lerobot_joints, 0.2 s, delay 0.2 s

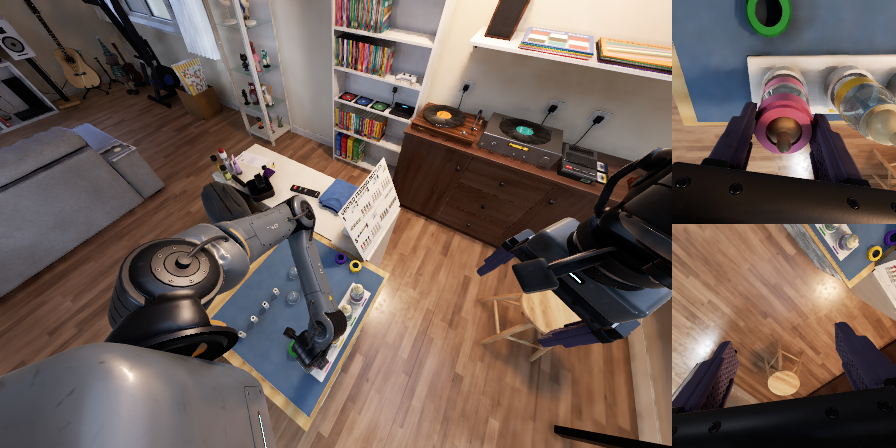R joints 150 -7 -130 86 -43 63 -172, 461 47 1424, 0 0 -100, 0 100 0, 94. L joints 49 40 -112 122 -59 -52 94, 166 160 896, 1 -1 -100, 93 36 0, 52. Torso joints 773. Base. Camera 191 66 1737, 25 53 -81, 91 -42 0
{"right_j1.pos": 150.2, "right_j2.pos": -6.9, "right_j3.pos": -129.9, "right_j4.pos": 85.7, "right_j5.pos": -43.3, "right_j6.pos": 62.7, "right_j7.pos": -172.1, "right_grip.pos": 100, "left_j1.pos": 48.7, "left_j2.pos": 40.3, "left_j3.pos": -111.7, "left_j4.pos": 122.0, "left_j5.pos": -59.1, "left_j6.pos": -51.9, "left_j7.pos": 93.8, "left_grip.pos": 55, "t1.pos": 773.4, "forward.pos": 0.0, "left.pos": 0.0, "turn_left.pos": 0.0}

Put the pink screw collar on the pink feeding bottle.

{"right_j1.pos": 150.2, "right_j2.pos": -6.9, "right_j3.pos": -129.9, "right_j4.pos": 85.8, "right_j5.pos": -43.3, "right_j6.pos": 62.7, "right_j7.pos": -172.1, "right_grip.pos": 100, "left_j1.pos": 48.0, "left_j2.pos": 39.5, "left_j3.pos": -111.8, "left_j4.pos": 120.3, "left_j5.pos": -58.7, "left_j6.pos": -51.8, "left_j7.pos": 93.2, "left_grip.pos": 46, "t1.pos": 773.2, "forward.pos": -0.2, "left.pos": -0.1, "turn_left.pos": 0.0}
